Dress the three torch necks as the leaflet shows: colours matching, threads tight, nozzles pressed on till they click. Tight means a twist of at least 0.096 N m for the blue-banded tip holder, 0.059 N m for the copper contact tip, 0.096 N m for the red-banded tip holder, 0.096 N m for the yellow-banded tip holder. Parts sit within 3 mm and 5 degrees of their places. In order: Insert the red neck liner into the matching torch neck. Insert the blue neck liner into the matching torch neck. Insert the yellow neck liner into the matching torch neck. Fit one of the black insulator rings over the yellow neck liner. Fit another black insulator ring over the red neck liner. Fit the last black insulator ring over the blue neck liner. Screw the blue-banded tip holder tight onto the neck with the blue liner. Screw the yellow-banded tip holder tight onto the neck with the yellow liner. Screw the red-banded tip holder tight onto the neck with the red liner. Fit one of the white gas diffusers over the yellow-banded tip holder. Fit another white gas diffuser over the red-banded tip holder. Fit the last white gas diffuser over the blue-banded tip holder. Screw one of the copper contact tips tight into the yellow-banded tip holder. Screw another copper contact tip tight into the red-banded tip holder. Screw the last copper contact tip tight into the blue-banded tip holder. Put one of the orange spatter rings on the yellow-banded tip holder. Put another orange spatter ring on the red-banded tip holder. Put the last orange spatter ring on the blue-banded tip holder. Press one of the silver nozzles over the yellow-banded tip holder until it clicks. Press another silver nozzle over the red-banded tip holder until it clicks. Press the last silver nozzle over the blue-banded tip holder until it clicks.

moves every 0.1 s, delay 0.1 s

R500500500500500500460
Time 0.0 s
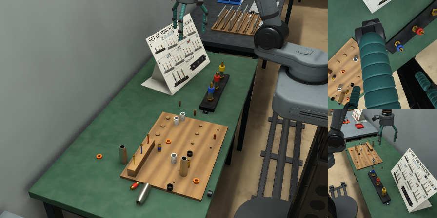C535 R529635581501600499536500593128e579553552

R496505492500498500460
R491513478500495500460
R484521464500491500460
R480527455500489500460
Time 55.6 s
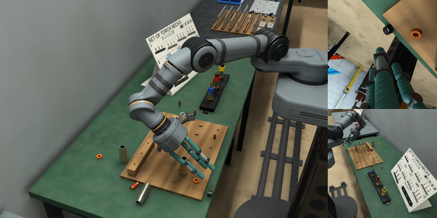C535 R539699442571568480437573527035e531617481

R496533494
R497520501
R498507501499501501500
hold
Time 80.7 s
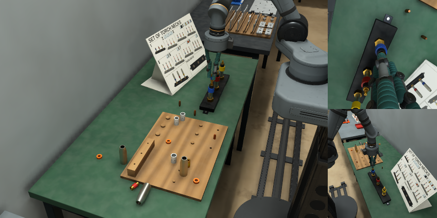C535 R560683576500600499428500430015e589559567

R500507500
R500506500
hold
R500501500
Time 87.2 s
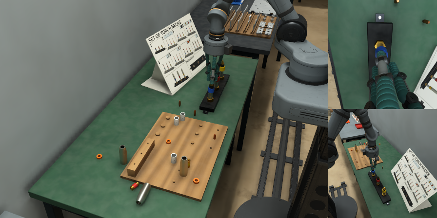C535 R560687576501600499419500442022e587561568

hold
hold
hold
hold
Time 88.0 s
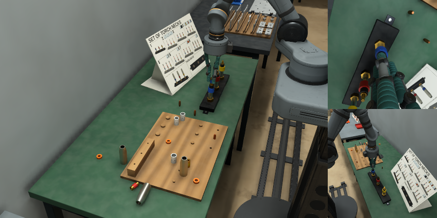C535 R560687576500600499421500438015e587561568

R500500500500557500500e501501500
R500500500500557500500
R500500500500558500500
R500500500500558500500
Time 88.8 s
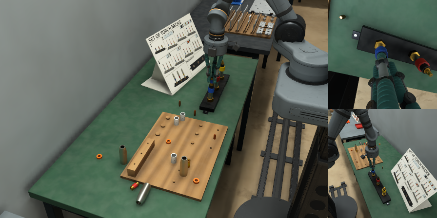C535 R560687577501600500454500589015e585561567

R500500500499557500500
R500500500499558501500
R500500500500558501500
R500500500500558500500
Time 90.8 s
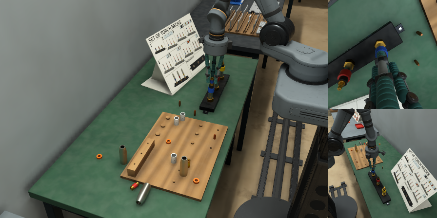C535 R560687577500600500480500402022e578558566

R500500500500475500500
R500500500500454500500
R500500500500444500500
R500500500500442500500
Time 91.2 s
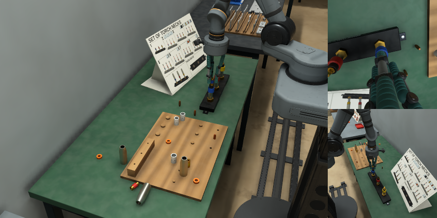C535 R560687576500600500538500408022e579558566

R500500500500442500500e507504503
R500500500500443500500
R501500500500443500500
R500500500500443500500
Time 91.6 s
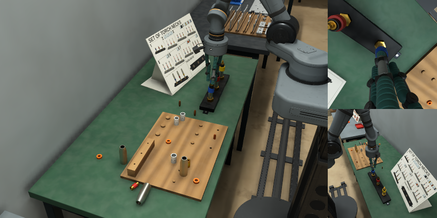C535 R560688577501600500596499471022e581559567

R499500500500443500500
R500500500500442500500
R501500500499442500500
R500500500499442500500
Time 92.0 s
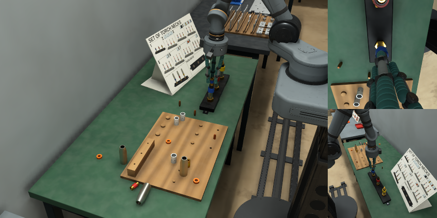C535 R560688577501600500584500555022e583560567

R499500500500442500500
R500500500500443500500
R500500500500443500500
R500500500500443500500
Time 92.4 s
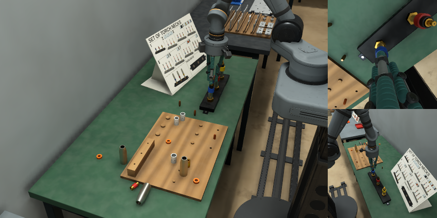C535 R560688576500600500511500599022e584560568

R500500500500442500500
R500500500500442500500
R500500500500443500500
R500500500500442500500
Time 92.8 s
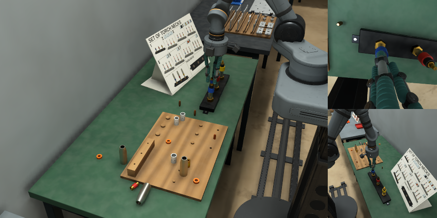C535 R560688576500600500431501572022e585561568

R500500500500442500500
R500500500500443500500
R500500500500442500500
R500500500501442500500
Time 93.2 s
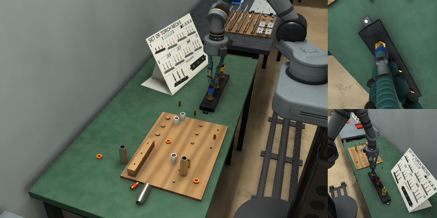C535 R560688576501600499400501492022e586561568

R500500500501443500500
R500500500500447500478
R500500500500466500500
hold
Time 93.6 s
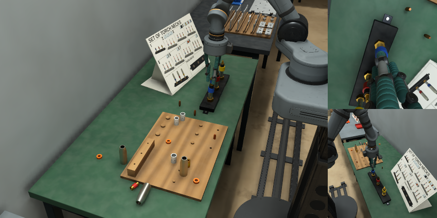C535 R560688576501600500431500428016e587562568

R500500500500499500500
hold
hold
hold
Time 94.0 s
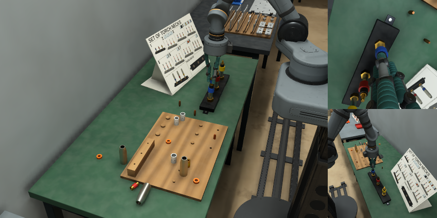C535 R560688576501600500431500427015e587562568

hold
R500500500500524500500
R500500500500549500500
R500500500500557500500e501501500
R500500500500557500500
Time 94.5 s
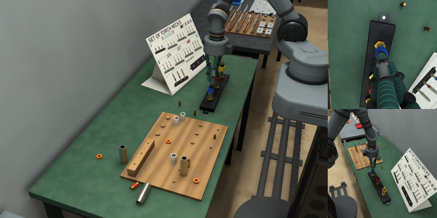C535 R560688576501600500406501467015e587562568

R500500500499557500500
R500500500499558500500
R500500500500557500500
R500500500500557500500
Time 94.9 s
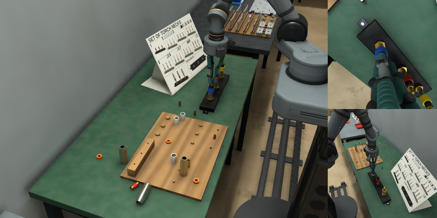C535 R560688576501600500414501551015e586561568

R500500500500558500500
R500500500500558500500
R500500500500557500500
R500500500500557500500
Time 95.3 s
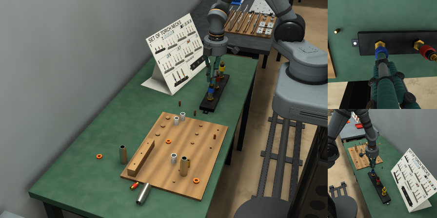C535 R560688577501600500484500599015e584561568

R500500500500558501500
R500500500500558501500
R500500500500557500500
R500500500499557500500
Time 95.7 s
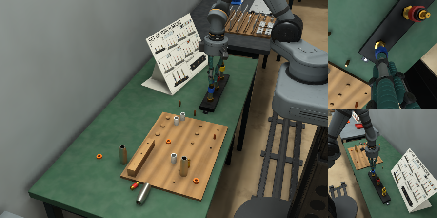C535 R560688577501600500566500575015e582560567

R500500500500557500500e500500500
R500500500500557500500
R500500500500558501500
R500500500500558500500
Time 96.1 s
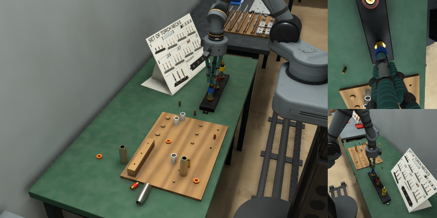C535 R560688577501600500600499498015e582560567

R500500500500557500500
R500500500500558500500
R500500500500558500500
R500500500500558500500
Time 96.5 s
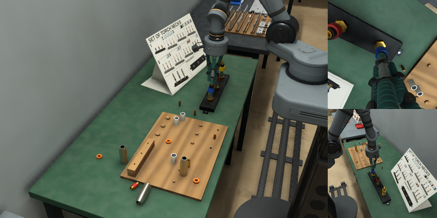C535 R560688576501600500562499421015e580559567

R500500500500557500500
R500500500500553500510
R500500500500533500507
R500500500500511500500
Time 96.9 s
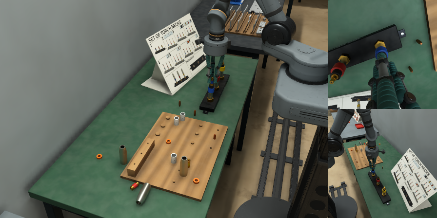C535 R560688576500600500486500401019e578558566

hold
R500500500500496500500
R500500500500478500500
R500500500500459500500
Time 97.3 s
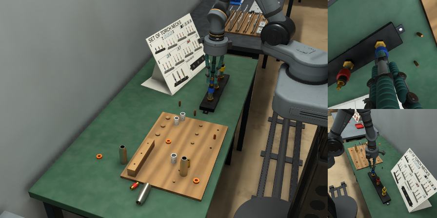C535 R560688577500600500489500401022e578558567

R500500500500450500500
R500500500500448500500
R500500500500449500500
R500500500500450500500
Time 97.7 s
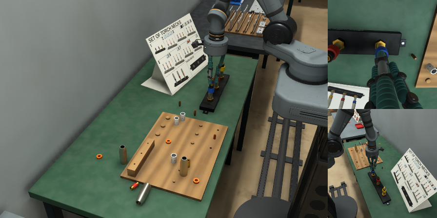C535 R560688577501600500560499420022e580559567

R500500500500449500500
R500500500500449500500
R500500500500449500500
R500500500500449500500e507502501
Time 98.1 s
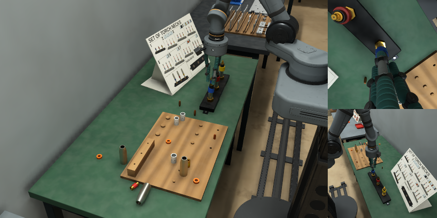C535 R560688577501600500599499484022e581559567

R500500500500449500500
R501500500500449500500
R500500500499449500500
R499500500499449500500
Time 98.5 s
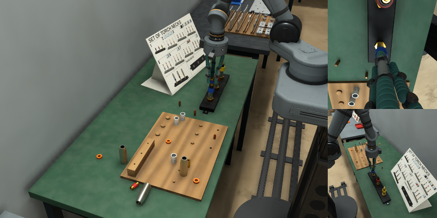C535 R560688576500600500581500559022e583560567

R500500500500449500500
R501500500500452500478
R500500500500470500500
R499500500
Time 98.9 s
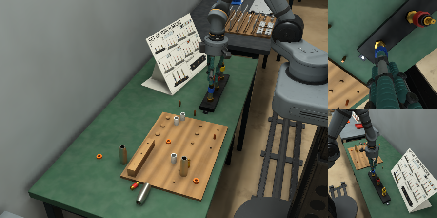C535 R560688576500600500522500597019e584561568

hold
hold
hold
hold
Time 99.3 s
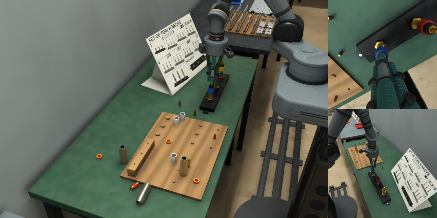C535 R560688577500600500519500598015e584561568

hold
R500500500500522500500
R500500500500545500500
R500500500500553500500
R500500500500553500500
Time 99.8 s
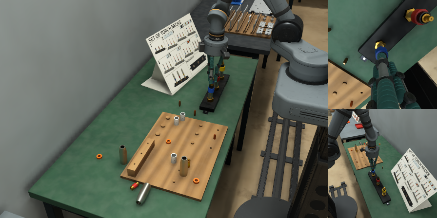C535 R560688577501600500559500581015e583560567

R500500500500553500500
R500500500500553500500
R500500500500553500500
R500500500500551500500e500500500
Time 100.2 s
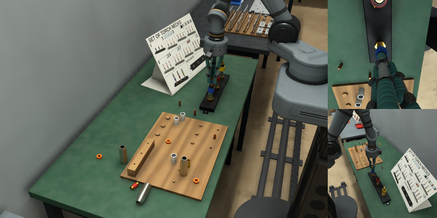C535 R560688577501600500599499513015e581560567

R500500500500539500500
R500500500500525501500
R500500500500519500500
R500500500500517500500
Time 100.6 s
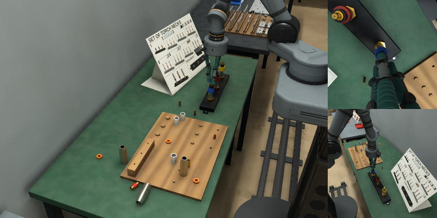C535 R560688577500600500592500461015e581559567

R500500500500513500500
R500500500500509500500
R500500500500498500500
hold
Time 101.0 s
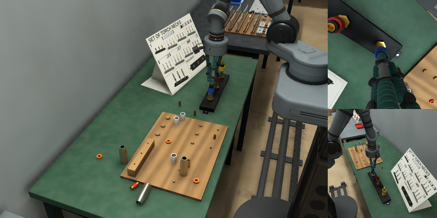C535 R560688577501600500585499447015e581559567

hold
hold
hold
R500500500500516500500
R500500500500530500500
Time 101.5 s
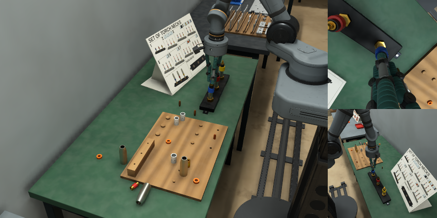C535 R560688576501600500585499448015e581559567

R500500500500523500500
R500500500500509500510
R500500500500502500509
hold
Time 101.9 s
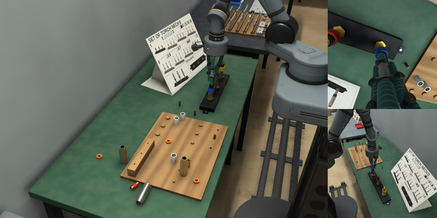C535 R560688576500600500568499427019e580559567

hold
hold
hold
R501484500500500500505
R500468497500498500500
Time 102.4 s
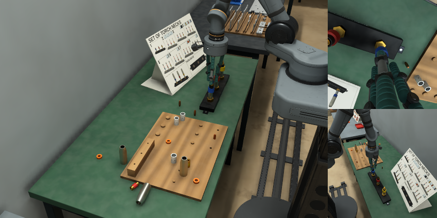C535 R560687576501600500568499427024e582557566

R496465484500487500500
R491471468500474500500
R485490453500463499500
R481507443500454499500e484504477
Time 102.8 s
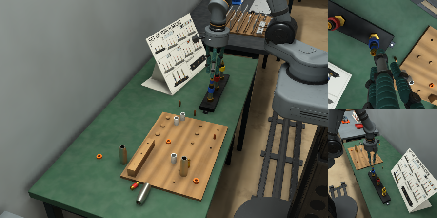C535 R557674567499600500585501447029e589552555

R481516440500451499500e477510477
R483517440499451500500
R483516439498451500500
R481517438498451500500
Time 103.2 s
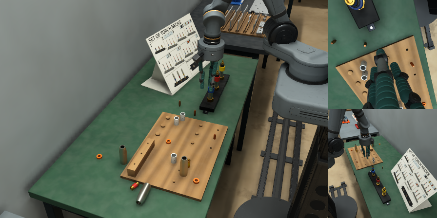C535 R550680542501600501598499518029e577556542

R481517438499451500500
R482517439499451500500
R482516439499451500500
R482516439499451501500
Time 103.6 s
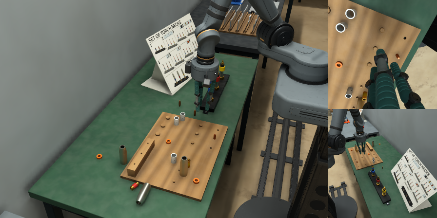C535 R542688515501600501560498580029e565562523

R482517439499451501500
R482517440499452500500
R482517442499453500500
R483518445499455500500
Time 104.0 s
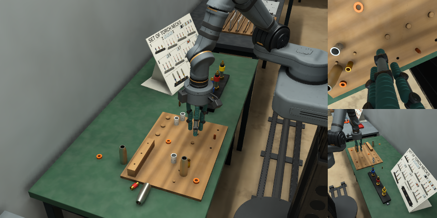C535 R534695489501600501491499600029e557571503

R487518456499464501500
R491517470499476501500
R495510486499488501500
hold
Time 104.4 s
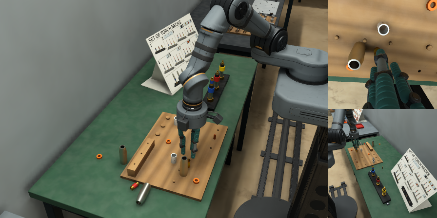C535 R529703472501600501446499584029e552579492

hold
hold
R500510500
R500520500499500500500
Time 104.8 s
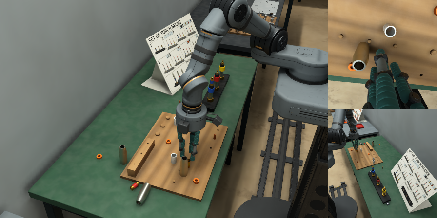C535 R529703472500600501445500583029e552580492

R500522500
R500517501
R500509500
R500503500500500500471
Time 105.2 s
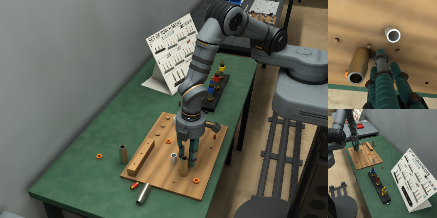C535 R529712472501600500445500583029e549586490

hold
hold
hold
hold
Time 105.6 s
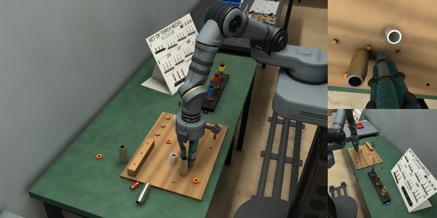C535 R529712472501600500445500583015e549586490

hold
hold
hold
R500482500
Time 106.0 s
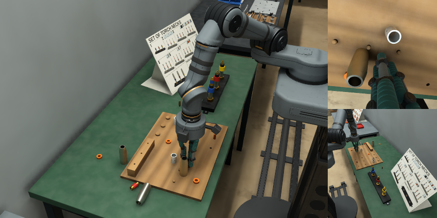C535 R529712472501600500445500583015e549586490

R501465503
R508460522500496500500
R515465543500491500500
R518473557500489499500
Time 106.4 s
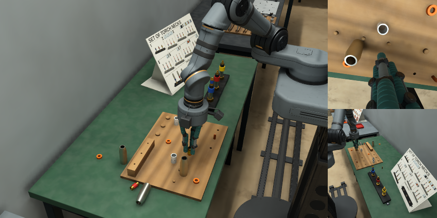C535 R532697481499600499439500580015e557572501

R520481563501488499500
R521486564501487499500
R522486564501487499500
R522486564501487499500
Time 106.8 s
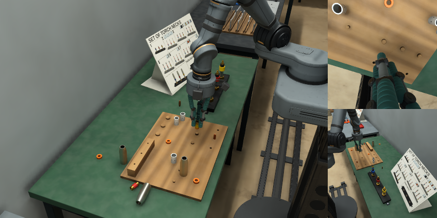C535 R540689508500600499425500567015e565563522

R522486564501487499500
R521486565501487499500
R521486565501487499500
R521486564501487500500
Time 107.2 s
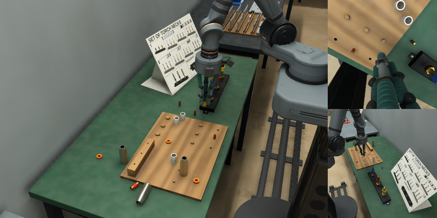C535 R550683536500600498414501550015e577557542

R522486564501488500500
R522486565502488499500
R521486565502487499500
R520486564501487499500
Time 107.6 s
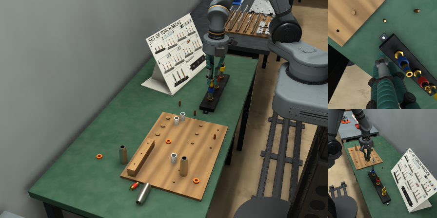C535 R559677564500600499406501533015e591554558

R521485565501487500500
R521485565501487500500
R521485565502487500500
R521486564502487499500
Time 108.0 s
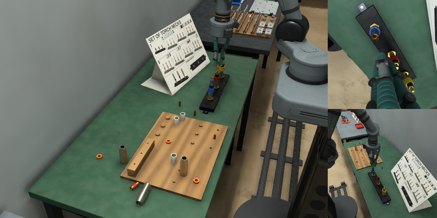C535 R568670592500600498401500513015e603554570

R521487564501488499500
R521491564501488500500
R520498561501488500500
R516514547501491500500
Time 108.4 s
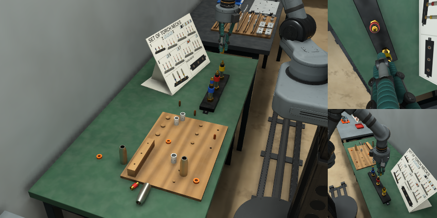C535 R577666619500600498400500494015e608558584

R510530531502494500500
R503535515502496500500
R500531505
R499519500
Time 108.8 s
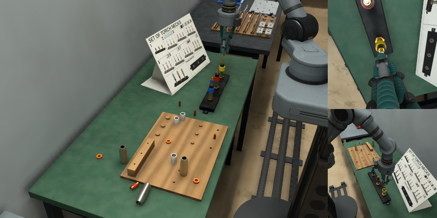C535 R580680628501600499401501488015e606566593

hold
R500500499
hold
R500501500
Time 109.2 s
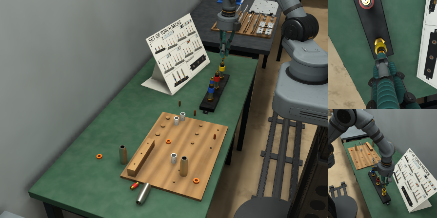C535 R579681628500600499401500488015e605566594

R500504500
R500507500
R499508499
R499508499
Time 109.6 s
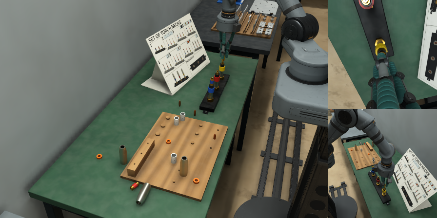C535 R579684628501600499401500488015e604568595

R500507500
R500506500
R500504500
hold
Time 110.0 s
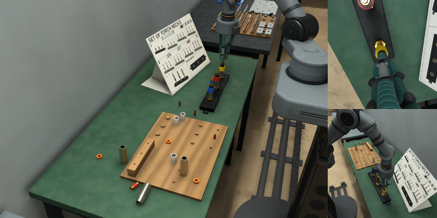C535 R579687628500600499401500488015e604569596

hold
hold
R500501500
R500502500500504500500
R500501500500524500500e502502500
